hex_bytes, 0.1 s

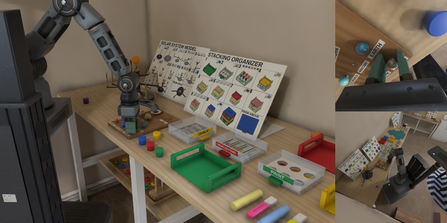R -153 495 1080, 0 100 0, -10 0 -100, 26. Base. Camera 1285, -1 37 93, 100 2 0

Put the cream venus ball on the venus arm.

806801802800800800C2B800800800
